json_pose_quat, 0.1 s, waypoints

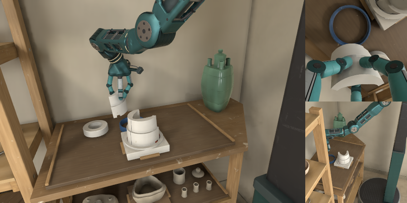R 561 203 163, 1 7 -100, -36 93 6, 21, tips 0 -16 151, 13 8 150, -21 12 153. Base. Camera -229 316 449, 88 -28 -38, -33 -94 -5
{"arm": {"position": [0.561, 0.203, 0.163], "rotation": [0.013, -0.181, 0.983, 0.033], "gripper": 0.021, "thumb": [0.000, -0.016, 0.151], "index": [0.013, 0.008, 0.150], "middle": [-0.021, 0.012, 0.153]}, "base": [0.000, 0.000, 0.000]}

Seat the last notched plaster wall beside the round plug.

{"arm": {"position": [0.545, 0.156, 0.163], "rotation": [-0.027, -0.421, 0.906, 0.026], "gripper": 0.007, "thumb": [-0.002, -0.003, 0.144], "index": [-0.001, 0.010, 0.144], "middle": [0.007, -0.007, 0.133]}, "base": [0.001, 0.000, 0.000]}
